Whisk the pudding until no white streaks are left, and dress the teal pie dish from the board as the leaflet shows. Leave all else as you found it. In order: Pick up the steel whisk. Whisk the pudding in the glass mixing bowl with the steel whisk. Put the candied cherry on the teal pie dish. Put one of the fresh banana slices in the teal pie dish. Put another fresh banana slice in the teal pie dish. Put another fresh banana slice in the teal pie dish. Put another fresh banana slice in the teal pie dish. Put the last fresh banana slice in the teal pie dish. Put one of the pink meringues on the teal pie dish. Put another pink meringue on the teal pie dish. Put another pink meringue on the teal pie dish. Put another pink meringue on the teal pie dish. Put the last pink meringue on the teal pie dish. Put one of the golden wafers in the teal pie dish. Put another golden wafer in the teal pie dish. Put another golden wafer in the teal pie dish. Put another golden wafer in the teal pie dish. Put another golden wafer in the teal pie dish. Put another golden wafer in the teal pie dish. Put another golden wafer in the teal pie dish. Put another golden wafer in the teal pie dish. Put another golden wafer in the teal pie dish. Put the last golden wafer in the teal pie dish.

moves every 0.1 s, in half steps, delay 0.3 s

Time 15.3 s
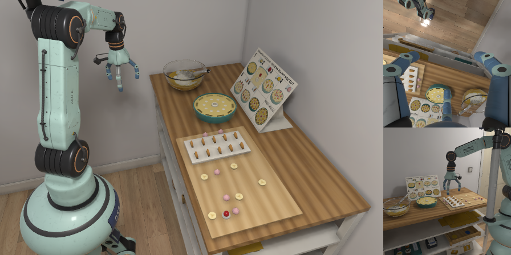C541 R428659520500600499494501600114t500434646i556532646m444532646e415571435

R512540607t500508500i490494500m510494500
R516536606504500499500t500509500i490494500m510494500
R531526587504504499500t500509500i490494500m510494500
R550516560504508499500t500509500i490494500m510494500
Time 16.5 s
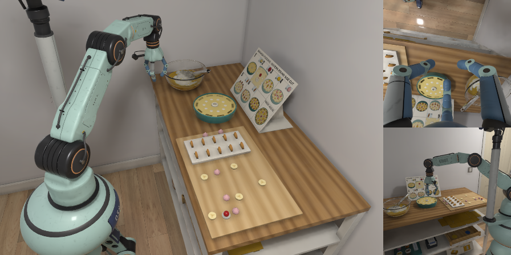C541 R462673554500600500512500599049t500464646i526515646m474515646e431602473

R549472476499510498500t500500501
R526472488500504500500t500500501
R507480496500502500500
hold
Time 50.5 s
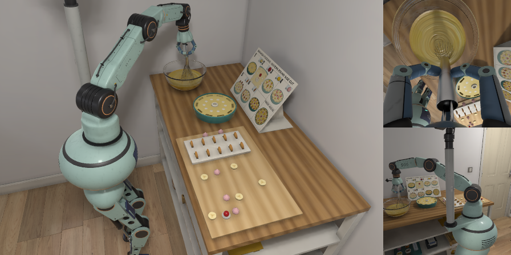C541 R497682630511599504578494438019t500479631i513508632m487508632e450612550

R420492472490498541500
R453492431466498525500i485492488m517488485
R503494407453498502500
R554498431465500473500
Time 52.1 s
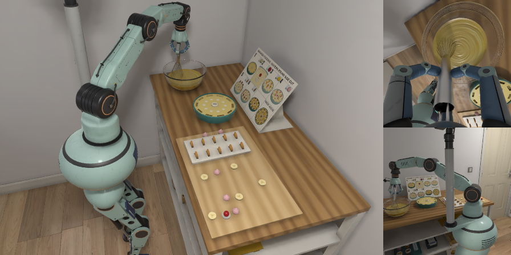C541 R485681630491599505578510439019t500479631i513509631m487508632e450612550

R555504575537498472500
R498504589544496499500
R443502574537494526500
R415496524515494541500
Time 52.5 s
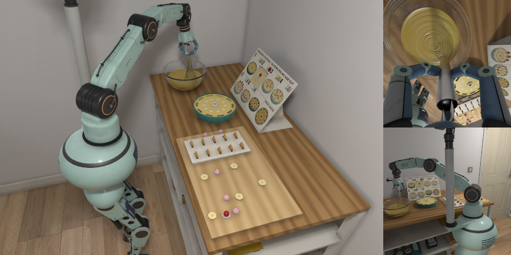C541 R501681629517599503577489438019t500479631i513508631m487508632e450612550

R413492468488496543500i486491489m517488484
R452492425464496526500
R503494407453498502500
R556498430463500474500
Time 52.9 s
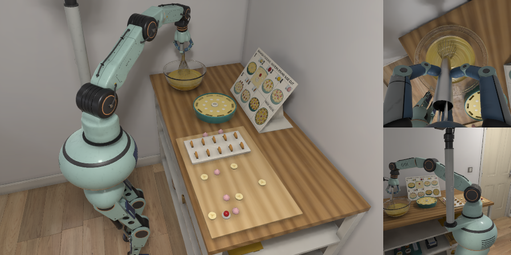C541 R488681639497598520578515440019t500479632i513508631m487508632e450612550

R587502471484500455500
R582504529512500459500
R552504574535498472500
R486504578539496505500
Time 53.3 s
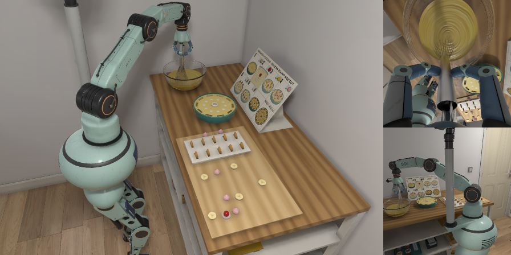C541 R493681624504600495578494438019t500479631i513508631m487508632e450612550

R429500553529494533500
R422496497502496539500
R446494446473498529500
R502496432467500502500
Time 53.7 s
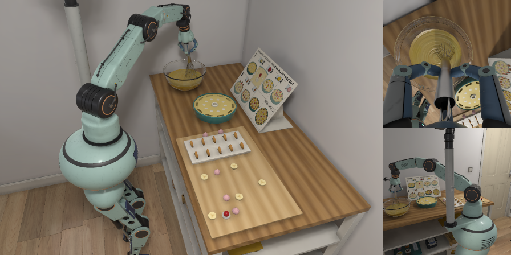C541 R497682637510598516579502438019t500479632i513508631m487508631e450613551

R551500447474500477500
R565502499498502467500
R556504546520500471500
R531502541519498481500
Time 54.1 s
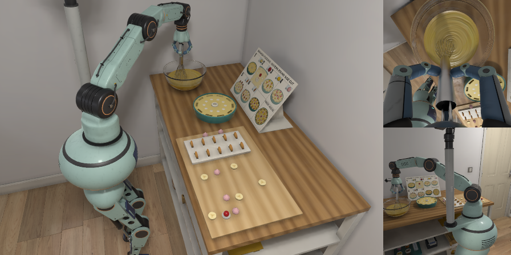C541 R491681628500600502579501438019t500479631i513508631m487508632e450612550

R514500517
R503498503
hold
R499498504504500499500
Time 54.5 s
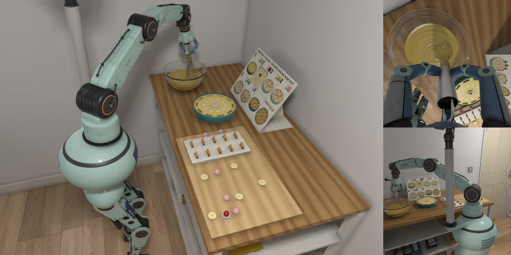C541 R500682633517598510578493438019t500479631i513508632m487508631e450612550

R495498525513500502500
R484496543522498510500t500514490m516488485
R450496534519496528500
R419496508507494542500
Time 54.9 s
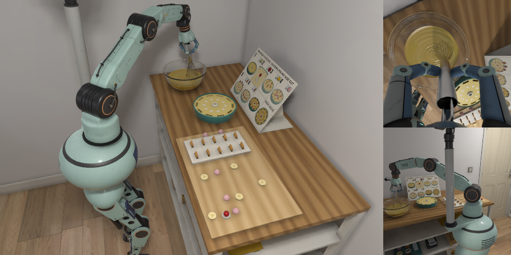C541 R500681635517598512578494438019t500479632i514508632m487508631e450612550

R427494460481496539500
R458492419459498523500
R515494414456500495500
R563498432463500469500
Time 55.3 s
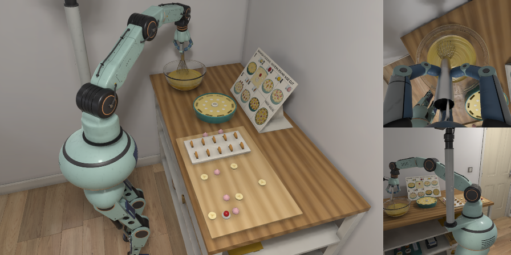C541 R488681639496598519578515440019t500479631i513508631m487508632e450612550

R586502486490500455500
R583504539518498457500
R538504576538496480500
R486504590545496505500
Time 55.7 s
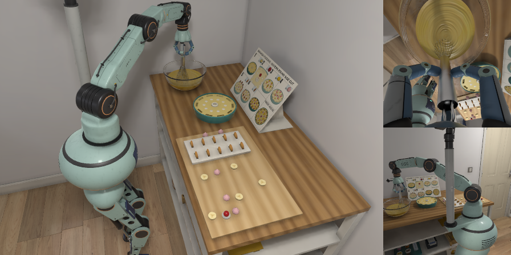C541 R494680624505600494578492438019t500479631i513508632m487508632e450613550

R437500561532496530500
R410496513510494545500
R424492458483496539500
R460492418459496523500
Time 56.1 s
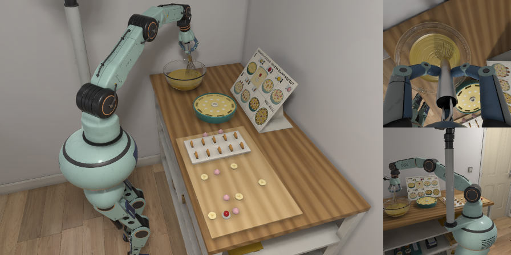C541 R498681640512597520579503438019t500479631i514508632m487508631e450613551

R515494412455498495500
R563498432463500468500
R586500486491500457500
R581504540520498456500
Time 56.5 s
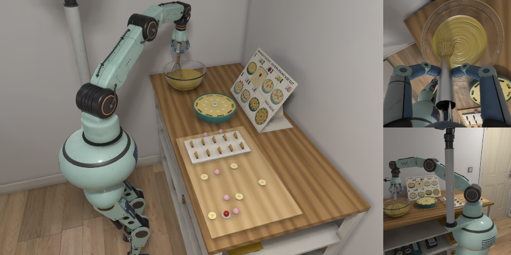C541 R485680629491600503578509439019t500479631i513508631m487508632e450612550

R538506576539498477500
R486502590545496505500
R439500559532494530500
R410496515510494545500
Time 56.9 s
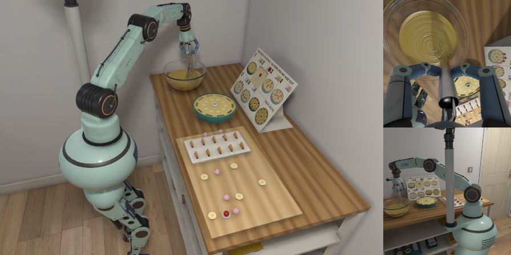C541 R502681630518598505578488438019t500479631i514508632m487508631e450613551

R424492458481496539500
R460492418459498523500
R515494414455500495500
R563498434465500469500
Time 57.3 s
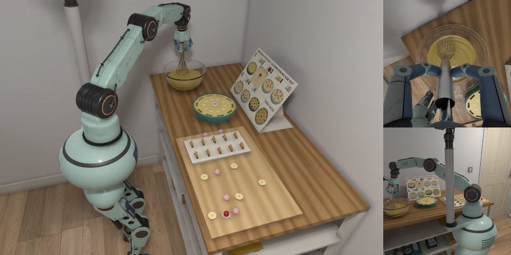C541 R488681639496598519578515440019t500479631i513508631m487507631e450612550

R585502484491500457500i486489489m517489486
R578504537519498459500
R523506575538496486500
R465504582543496516500
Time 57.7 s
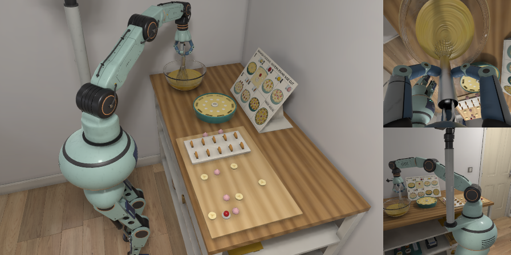C541 R494680624506600494578492438019t500479631i513509632m487508631e450613551

R431500534519498534500
R426494479490496536500i485490487m515489487
R469494440472498517500
R519496431464500492500
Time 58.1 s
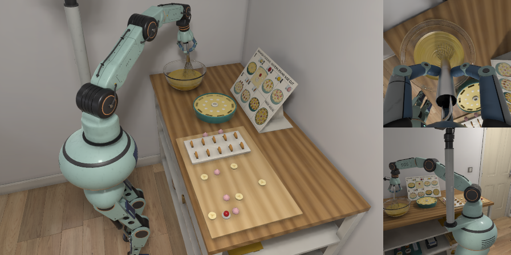C541 R495681638507598518579505438019t500479631i514508632m488508631e450612550

R557500468483502472500
R569502519508500464500
R542502556529498479500
R502502575539498498500
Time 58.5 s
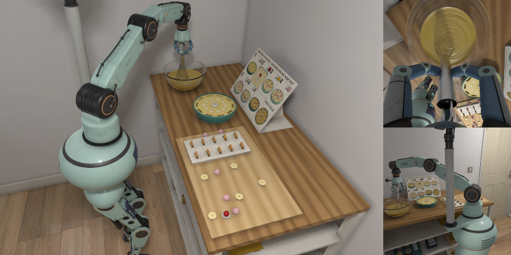C541 R492680627503600500579498438019t500479631i514508632m487507632e450612550

R454498554528496523500
R419494517510494541500
R427492462482496537500
R458492419459498523500
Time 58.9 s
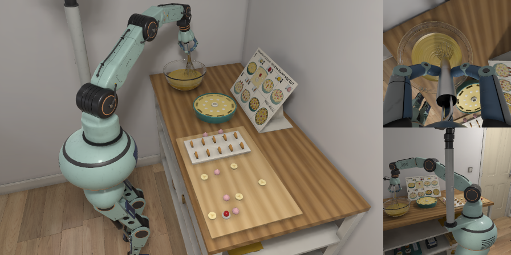C541 R497681639511597520579504438019t500479631i514508632m487507631e450612550

R513496414456500495500
R563498432463500468500
R585500484490500455500
R581504540518498457500
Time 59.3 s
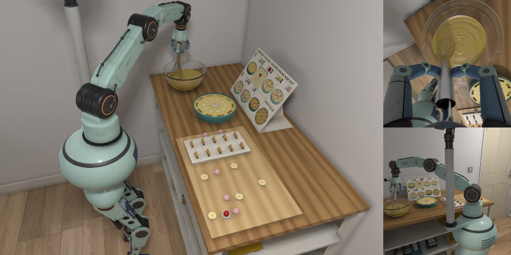C541 R485680629491600503578509438019t500479631i514508632m487507632e450612550

R538504576538496480500
R488504590545496505500
R439500559532496530500
R410496515510494545500
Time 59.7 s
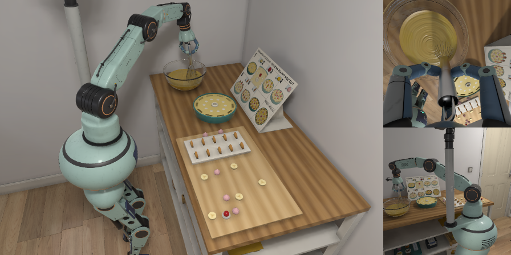C541 R502680630518598504578488438019t500479631i514508632m487507631e450613551

R424492458481496539500
R458492419459498523500
R515494414456498495500
R563498432465498469500
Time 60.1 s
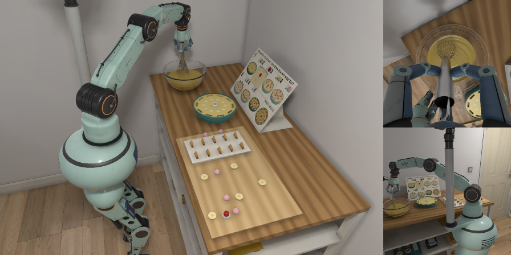C541 R488680639496598519578515440019t500479631i514508632m487507632e450612550

R583502485491500457500i485488486m516490486
R581504538518500457500
R541504577539498477500
R488502590545496505500
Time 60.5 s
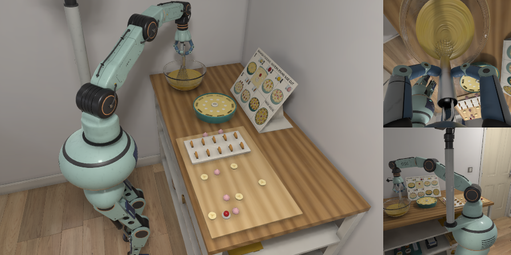C541 R494679624505600494579492439019t500479631i514508632m487507632e450613550

R439500559532494530500m515491488
R410498515510494545500
R424492458481496539500
R460492418459496523500
